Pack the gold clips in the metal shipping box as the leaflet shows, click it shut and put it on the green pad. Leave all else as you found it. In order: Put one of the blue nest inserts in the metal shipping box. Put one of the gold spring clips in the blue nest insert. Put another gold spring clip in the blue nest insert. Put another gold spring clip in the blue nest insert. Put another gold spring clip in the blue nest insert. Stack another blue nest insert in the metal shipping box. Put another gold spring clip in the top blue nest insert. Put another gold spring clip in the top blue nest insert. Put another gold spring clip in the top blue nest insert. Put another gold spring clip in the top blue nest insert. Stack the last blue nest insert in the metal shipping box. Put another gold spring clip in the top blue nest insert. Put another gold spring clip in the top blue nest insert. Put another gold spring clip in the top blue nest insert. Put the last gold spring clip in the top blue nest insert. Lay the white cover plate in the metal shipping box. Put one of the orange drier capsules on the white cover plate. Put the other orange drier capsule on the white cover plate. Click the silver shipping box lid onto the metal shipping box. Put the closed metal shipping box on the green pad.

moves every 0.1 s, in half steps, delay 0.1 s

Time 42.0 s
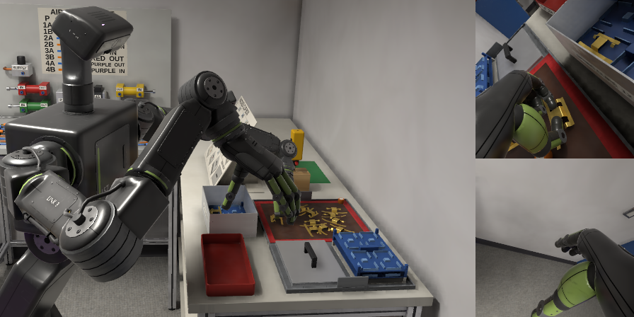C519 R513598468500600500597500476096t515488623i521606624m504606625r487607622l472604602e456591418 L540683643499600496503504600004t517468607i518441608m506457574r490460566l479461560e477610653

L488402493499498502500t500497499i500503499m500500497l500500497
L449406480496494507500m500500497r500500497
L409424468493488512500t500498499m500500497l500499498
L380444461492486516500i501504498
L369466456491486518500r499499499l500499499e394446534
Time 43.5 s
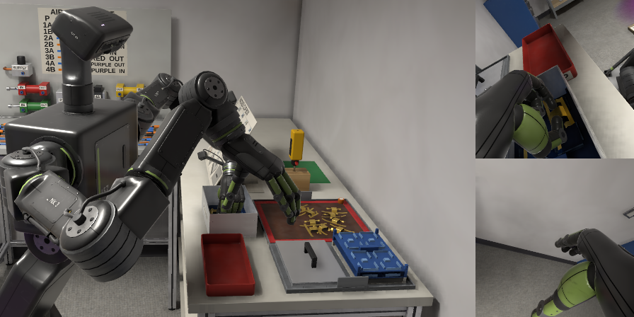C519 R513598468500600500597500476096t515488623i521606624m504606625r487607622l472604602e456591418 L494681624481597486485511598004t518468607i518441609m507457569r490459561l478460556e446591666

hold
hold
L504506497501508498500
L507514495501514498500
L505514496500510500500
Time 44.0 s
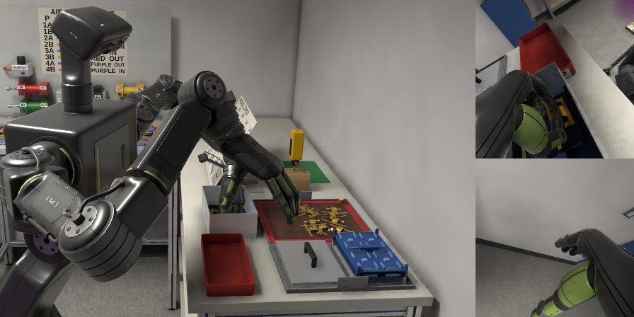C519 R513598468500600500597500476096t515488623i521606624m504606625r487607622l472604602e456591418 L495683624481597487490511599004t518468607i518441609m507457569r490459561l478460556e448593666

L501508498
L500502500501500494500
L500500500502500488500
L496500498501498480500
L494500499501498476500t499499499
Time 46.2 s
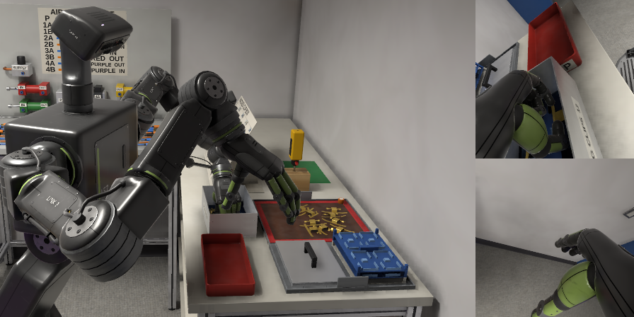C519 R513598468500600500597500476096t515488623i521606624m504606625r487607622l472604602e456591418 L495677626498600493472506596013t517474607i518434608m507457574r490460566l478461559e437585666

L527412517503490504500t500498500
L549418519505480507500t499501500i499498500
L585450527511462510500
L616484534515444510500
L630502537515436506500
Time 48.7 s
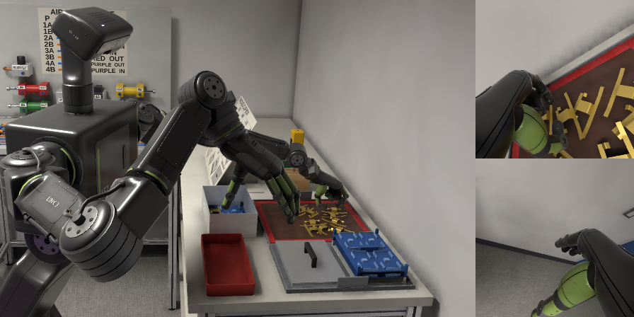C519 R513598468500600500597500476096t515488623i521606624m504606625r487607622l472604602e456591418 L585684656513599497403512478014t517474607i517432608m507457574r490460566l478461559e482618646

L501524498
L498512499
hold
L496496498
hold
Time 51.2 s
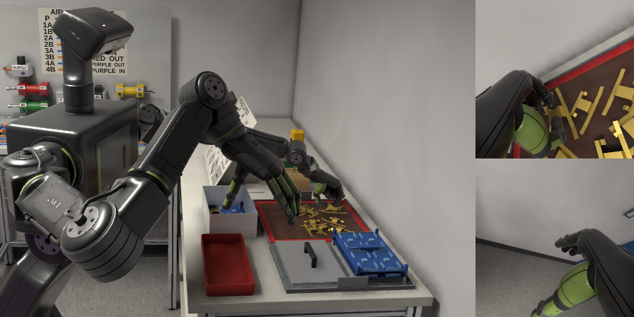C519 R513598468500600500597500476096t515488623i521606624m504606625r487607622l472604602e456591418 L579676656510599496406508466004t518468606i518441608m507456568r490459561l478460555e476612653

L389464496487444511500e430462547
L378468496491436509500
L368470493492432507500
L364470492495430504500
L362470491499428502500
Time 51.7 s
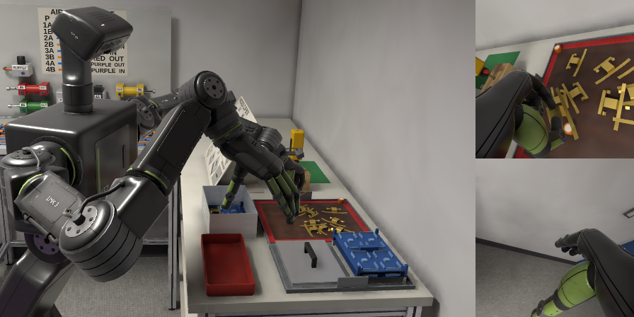C519 R513598468500600500597500476096t515488623i521606624m504606625r487607622l472604602e456591418 L542667654509599494447499415004t518468606i518441608m507456568r490459561l478460555e457597663

L361474490504426497500
L359478489506428492500
L367490491510432489500
L377504494513438489500
L412528499511454492500
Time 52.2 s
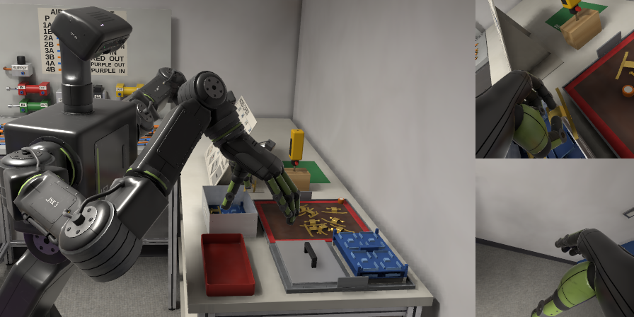C519 R513598468500600500597500476096t515488623i521606624m504606625r487607622l472604602e456591418 L507664652519598511507509401004t518468606i518441608m507456568r490459561l478460555e449585665

L455552508507474495500
L487564511503488499500
L501562512
L501548507
L497530501
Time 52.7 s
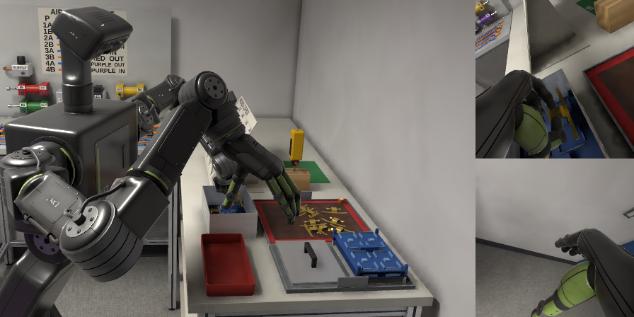C519 R513598468500600500597500476096t515488623i521606624m504606625r487607622l472604602e456591418 L505679655519597514515511402004t518468606i518441608m507456568r490459561l478460555e453593664

L496514498
hold
hold
L498498499
hold
L496504503
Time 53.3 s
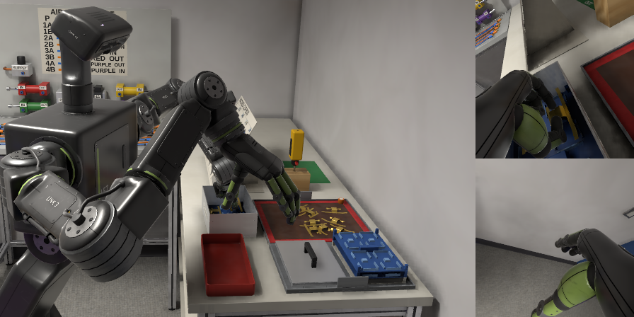C519 R513598468500600500597500476096t515488623i521606624m504606625r487607622l472604602e456591418 L505681655519597514515511402004t518468606i518441608m507456568r490459561l478460555e454594664

L493512505501498498500
L494512503501496498500
L493508501
L494504499500500504500
L495500497499500511500
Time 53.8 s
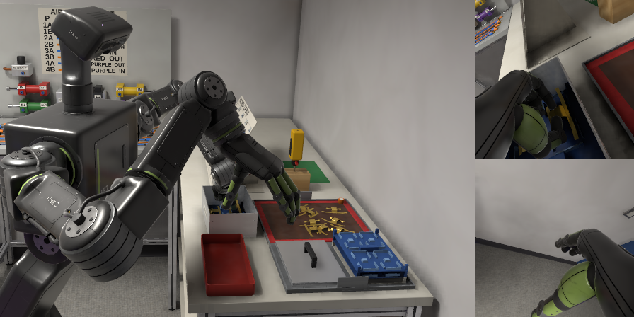C519 R513598468500600500597500476096t515488623i521606624m504606625r487607622l472604602e456591418 L504684656517598515516512402004t518468606i518441608m507456568r490459561l478460555e455596664

L498500499496498516500
L501502498495496522500t501500500r500499499
L503504495492498519500i500501500
L506508494488500510500t500501500i500499500r500501500
L504508493492490503500t500503500i500497500r500501501
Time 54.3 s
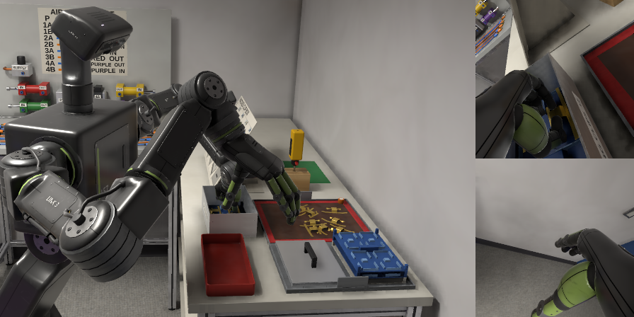C519 R513598468500600500597500476096t515488623i521606624m504606625r487607622l472604602e456591418 L504686655503600508517508402005t518468606i518441608m507456568r490459561l478460555e456598664

L503504490496478500500t499505501i499495499
L502500492498482499500t499503500
L500498496500492500500t500501500
L500496500
L498496504i500500501
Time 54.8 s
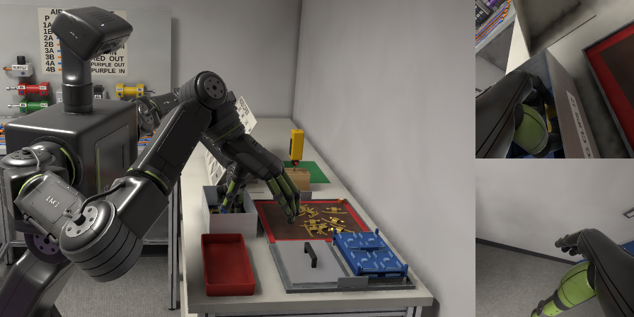C519 R513598468500600500597500476096t515488623i521606624m504606625r487607622l472604602e456591418 L505687654502600507528506404011t517472606i518436607m507456568r490460561l479460555e458601663

L497496505i500499501m500500501
Li500499500m500500503r500500502l500500502
Lm500501504
Lr500500502
Li500498500r500500502
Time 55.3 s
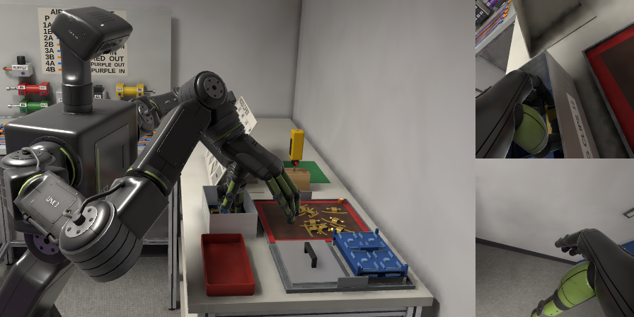C519 R513598468500600500597500476096t515488623i521606624m504606625r487607622l472604602e456591418 L505687655502600507528506404010t518472606i518435607m507457572r490460564l478460557e458601663

Ll500501501
L498492499
L496478500
L495458497
L492434494501500498500l501500500
L489416487498504499500i499498500
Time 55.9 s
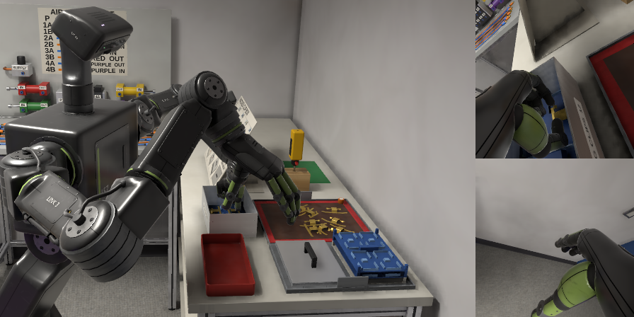C519 R513598468500600500597500476096t515488623i521606624m504606625r487607622l472604602e456591418 L504676654502600507528506404011t518472606i518434608m507457572r490460565l478461558e456596664

L485406485493516501500i499500500m500500501l501500501
L484410487487532502500i500501500m500500502r500500501e442434508
L484434487480554508500e434428501
L483460489477570510500e426422495
L484472492480578508500e420422489
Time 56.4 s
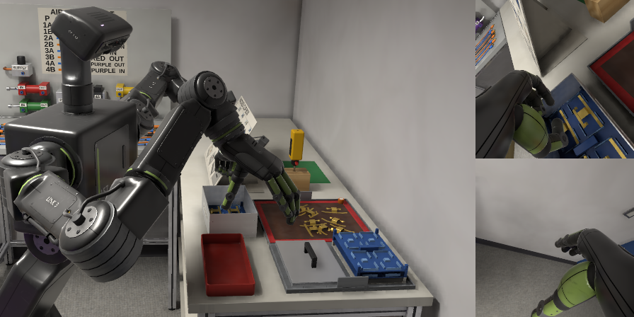C519 R513598468500600500597500476096t515488623i521606624m504606625r487607622l472604602e456591418 L501659650498600493489493401011t518472606i517434608m507457574r490460566l479461559e440577665

L484476492483582502500
L483474489489584499500
L481474488494582494500
L482474486500582491500
L482474486504580488500
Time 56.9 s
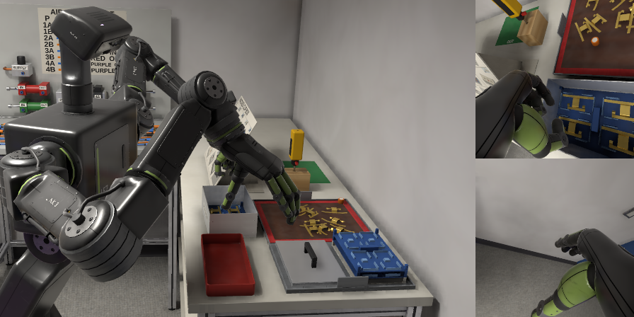C519 R513598468500600500597500476096t515488623i521606624m504606625r487607622l472604602e456591418 L496652647491599491418488444011t518472606i518434608m507457574r490460566l479461559e420561658

L481476488507574486500
L483480489508564484500
L489486492507544486500
L494492494505524491500
L496496498502510496500
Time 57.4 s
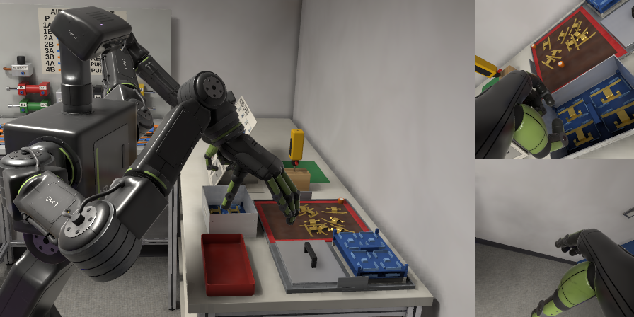C519 R513598468500600500597500476096t515488623i521606624m504606625r487607622l472604602e456591418 L493649646500600500401500483011t518472606i518434608m507457574r490460566l479461559e411553651

hold
L498498499
hold
Lt500500501i500500501
Lt500503505i498494508
Lt500516515i497481516
Lt501527517i498467515
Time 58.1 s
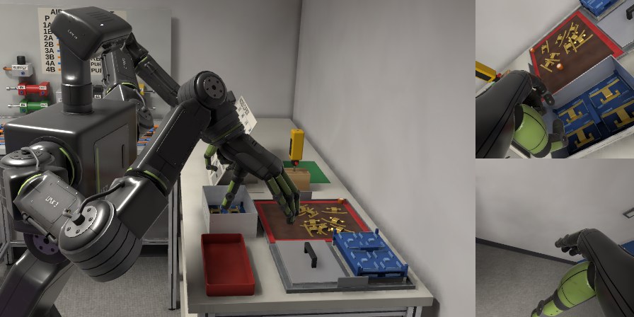C519 R513598468500600500597500476096t515488623i521606624m504606625r487607622l472604602e456591418 L493649646500600500401500484019t518476612i515427617m507457574r490460566l479461559e411552650

Lt499532512i500468507
Lt499525503
Lt497514499i500492499
Lt498507498
Li500499500
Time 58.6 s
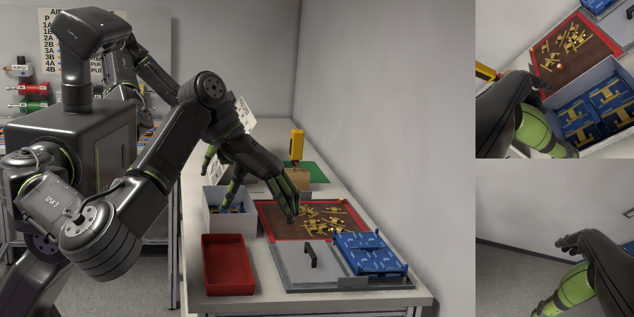C519 R513598468500600500597500476096t515488623i521606624m504606625r487607622l472604602e456591418 L493649646500600500401500484070t515511623i515394624m507457574r490460566l479461559e411552650

hold
hold
L535502478
L572506454t500497501i500504501
L600508440
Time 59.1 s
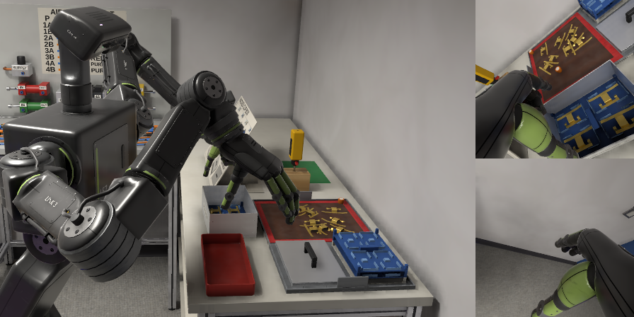C519 R513598468500600500597500476096t515488623i521606624m504606625r487607622l472604602e456591418 L504650639500600500401500484069t515511623i515397624m507457574r490460566l479461559e417558656

L614510429500502500500t500495501i500504501
L619512425t500497501i500502501
L619510425t500497501i500503501
L619508425t500497500
L616510426501502498500t500495500i500505500
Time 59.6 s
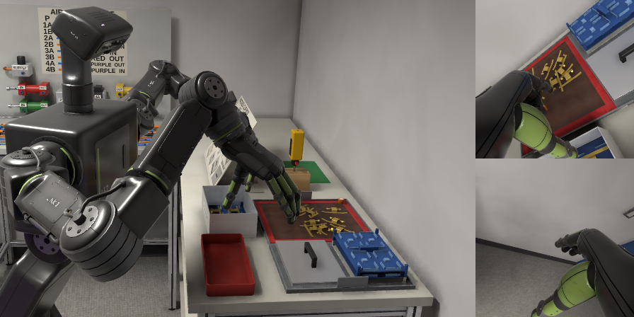C519 R513598468500600500597500476096t515488623i521606624m504606625r487607622l472604602e456591418 L534653621499600499401499485062t515506624i515401626m507457574r490460566l479461559e451588665

L617510424t500490502i500508502m500500499r500500499e625636455
L617508424t500496500i500503500m499500500r500500501
L617506424t500492501i500506501r500500499
L616510426502502496500t500483500i500516500m500500497r500500497l500500498
L617510424t500500499i500499499m500500501r499500500l500500501
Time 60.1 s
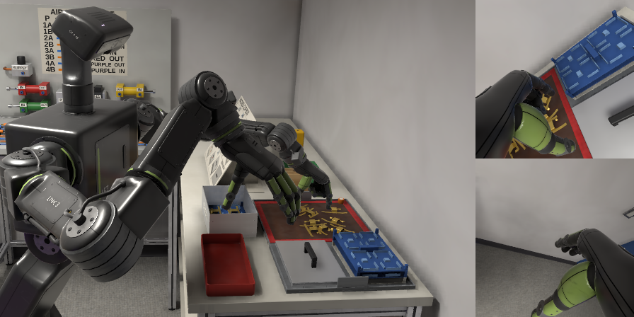C519 R513598468500600500597500476096t515488623i521606624m504606625r487607622l472604602e456591418 L570657599499600499401499486039t515490626i515416627m506457572r490460564l479461558e483617646

L614510425t500502499i500496498r500500501l500500501
L611514427502502496500i500494498
L603518437t500494500i500504500m500499500l500500499e571494386
L573530457t499500500i500502500l500501500
L538534479t500501500l501500500
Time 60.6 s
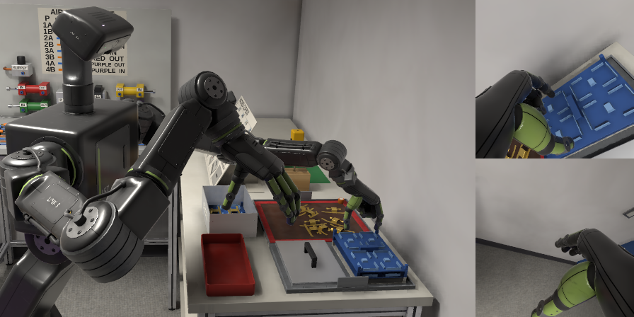C519 R513598468500600500597500476096t515488623i521606624m504606625r487607622l472604602e456590418 L595663583499600499401498487042t515492625i515412626m506456574r490460566l479461559e503620617

L514524494502500496500l500500501
hold
L500498504
hold
L499502502
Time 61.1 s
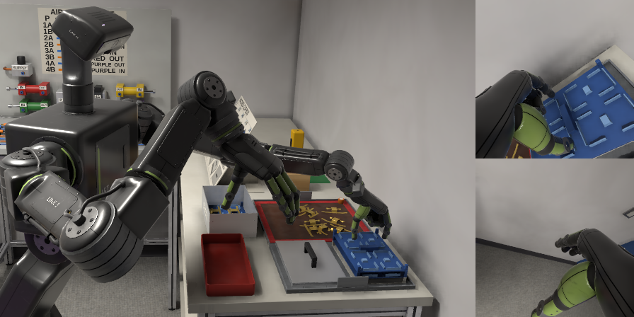C519 R513598468500600500597500476096t515488623i521606624m504606625r487607622l472604602e456590418 L597666582500600500401500487047t515495625i515411625m506456574r490460566l478461560e504621614

L498516504t500496500i500505500l501500499
L497534505t500498500i500502500l501500500
L498538504t500494500i500506500r500500499l500500499
L497532501t500501500i500499500r499500500l500500501
L498516499t500501500l500500501
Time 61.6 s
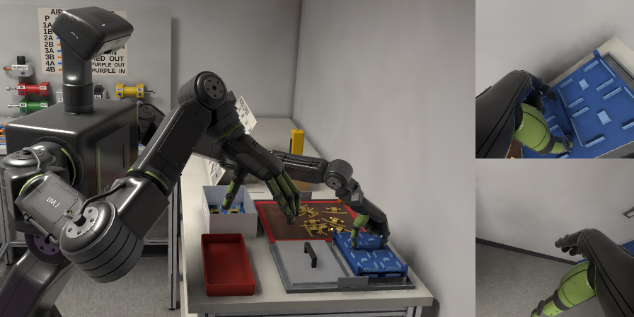C519 R513598468500600500597500476096t515488623i521606624m504606625r487607622l472604602e456590418 L597675583500600500401500487041t515492625i515415625m506456574r490460566l479461560e503624613

Lr500500501l500500501
Li500498500
Lt500496500i500506500l500500499
Lt500489500i500512500
hold
Lt500491500i500505500
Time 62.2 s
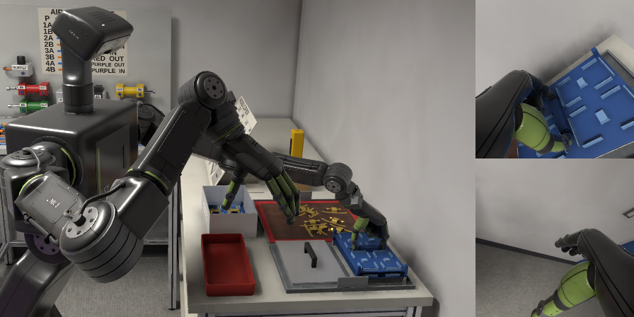C519 R513598468500600500597500476096t515488623i521606624m504606625r487607622l472604602e456590418 L598675583500600500401500487032t515486625i515422626m506456574r490460566l478461559e503625613

Lt500502500
Lt500496499i501508499r500500499
Lt500490499i501515498m500500497r500500497l501500497
L497496501t501484498i502518497
L496480500t501484498m500500497r500500497
L491464504t501481497i502518497m500500497r500500497l501499497
L465452520m500500497r500500497
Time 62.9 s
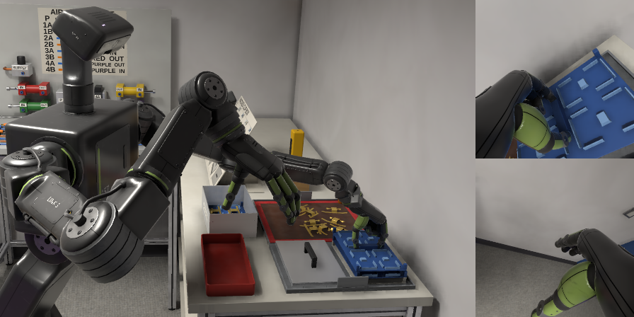C519 R513598468500600500597500476096t515488623i521606624m504606625r487607622l472604602e456590418 L596670584500600500401500487030t515486624i515424625m506456569r490460562l479460555e503624614

L432452539t501481497m500500497r500500497
L407464557m500500497r500500497l500500498e446492603
L392476567499498502500
L386484571498498504500m500500497r500499497l500500498
L384484570
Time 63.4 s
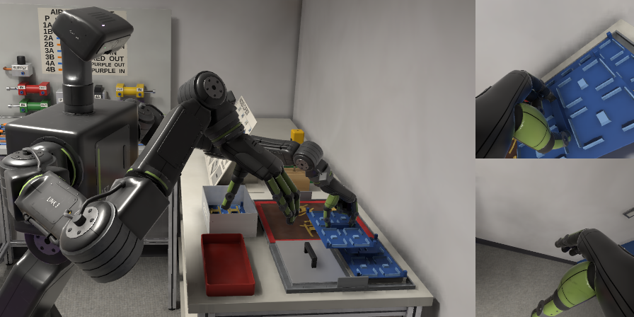C519 R513598468500600500597500476096t515488623i521606624m504606625r487607622l472604602e456591418 L569663600500600500401500486030t515485624i515424626m506456565r490460558l479460552e486621642

L382484569498500504500m500500497l500499499
L381484566
L380482568500498504500m500499498r499499499l500499499
L382482569500498504500
L382482569498500504500
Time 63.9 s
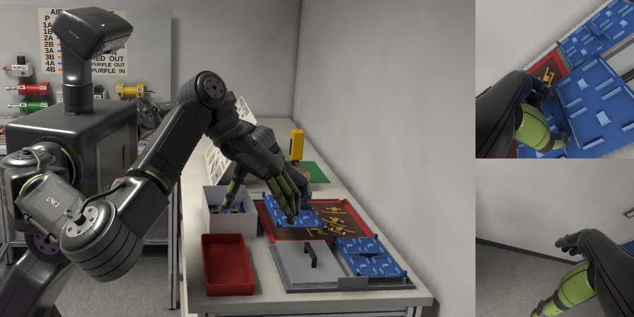C519 R513598468500600500597500476096t515488623i521606624m504606625r487607622l472604602e456591418 L537660619498600499401498485031t515485624i515424626m506455562r490459556l478459551e458598663

L382482569498500504500r500498499l500499500e393358514
L383482567498498504500e395374494
L386484566498498504500e396388479
L393488566498498504500
L406494559498498504500
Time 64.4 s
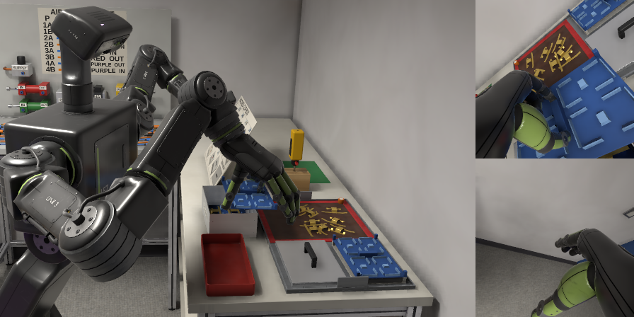C519 R513598468500600500597500476096t515488623i521606624m504606625r487607622l472604602e456591418 L509656636496600498401496484031t515485624i515424626m506455562r490457556l478458551e430564661

L436508543497500505500
L466520530496500507500
L486516518
L495504504501500503500
hold
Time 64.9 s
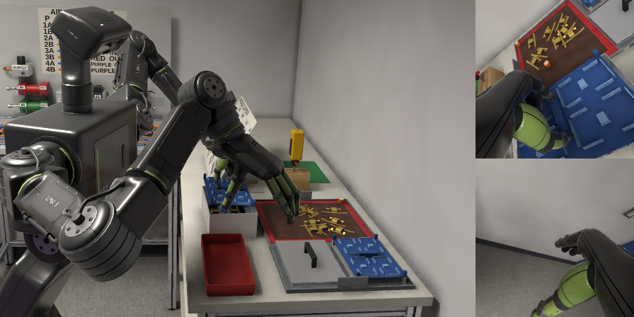C519 R513598468500600500597500476096t515488623i521606624m504606625r487607622l472604602e456591418 L500660643492600496402492484031t515485624i515424626m506455562r490457556l478458551e425559657

hold
hold
hold
L498498487497498501500
L496498478495498502500
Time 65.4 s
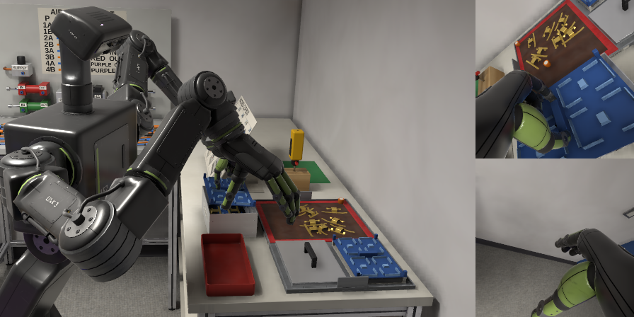C519 R513598468500600500597500476096t515488623i521606624m504606625r487607622l472604602e456591418 L500660641492600495402491483031t515485624i515424626m506455562r490457556l478458551e425559658

L496502482
L497506494
L498508499
L498508499
L498506504
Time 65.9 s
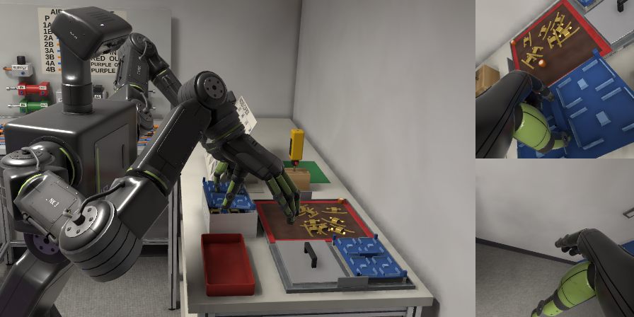C519 R513598468500600500597500476096t515488623i521606624m504606625r487607622l472604602e456591418 L500662640491599494402490483031t515485624i515424626m506455562r490457556l478458551e426561659

L499504511
L501504507
L504504502
L504508502500500500500
L500514500501500498500
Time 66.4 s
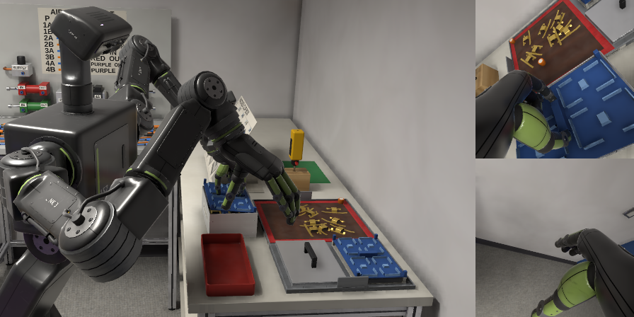C519 R513598468500600500597500476096t515488623i521606624m504606625r487607622l472604602e456591418 L501665641491599493402490484031t516486624i515424626m506455562r490457556l478458551e427563660

L492520498505500491500
L488522496507500483500
L491512495505500487500
hold
hold
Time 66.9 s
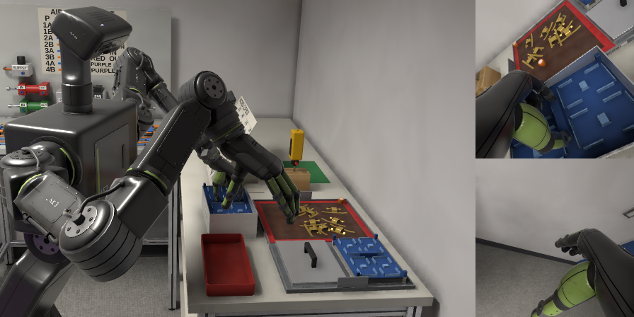C519 R513598468500600500597500476096t515488623i521606624m504606625r487607622l472604602e456591418 L500669641500600497401499484031t515485624i515424626m506455562r490457556l478458551e422572663

L499498497
L498502499t502482497
L496522498492500498500
L494542499484500496500
L496542500488500498500
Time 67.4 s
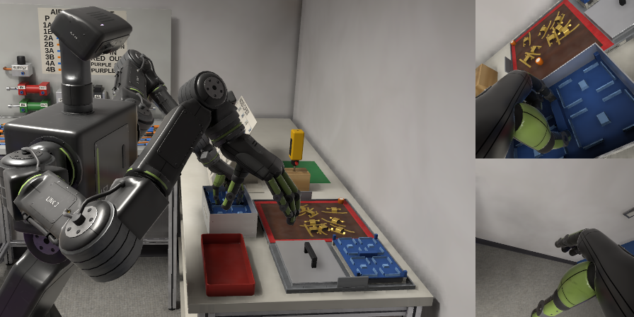C519 R513598468500600500597500476096t515488623i521606624m504606625r487607622l472604602e456591418 L500675641501600490401499484030t516485624i515423626m506455562r490457556l478458551e422576664

L496530498494500499500t501487498i501514497
Lt500496500i500505500
L496500498t500501500i500499500
Lt500503500i500497500
Lt500505500i500496500
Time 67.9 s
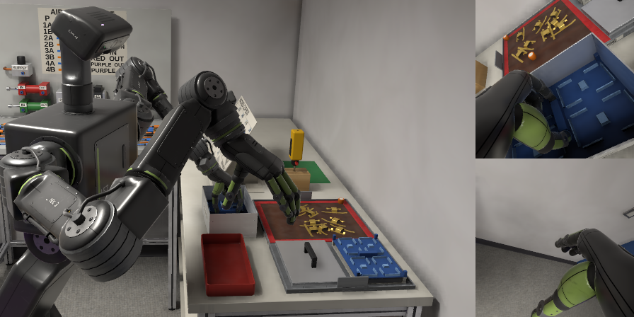C519 R513598468500600500597500476096t515488623i521606624m504606625r487607622l472604602e456591418 L499678640501599488401499484034t515487624i515420626m506455562r490457556l478458551e423580665

Lt500508500i500492500m500501505r500502504l501502503
Lt500505500m500502507r500501503l500501503
Lt500502500i500496500m500501508r500502507l500501504
L498494499i500500499m500500506r500500504l500501502
L498472499m500500505r500500504l501502504
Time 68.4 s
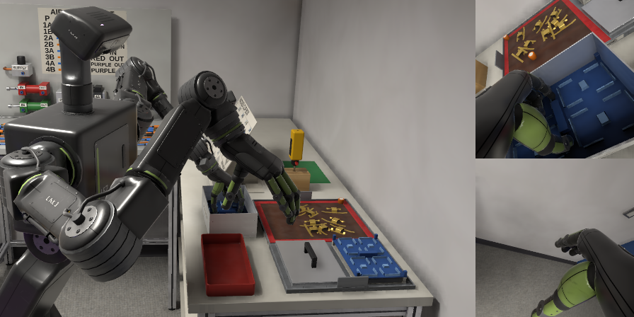C519 R513598468500600500597500476096t515488623i521606624m504606625r487607622l472604602e456591418 L500678641501599488401499484042t515492624i515414626m506457571r490459562l478460555e423579665

L498448499r500500502l501501504
L498426499m500500502r500500502
L503414499r500500502l500500502
L518430500r500500502
L531456501r500501501
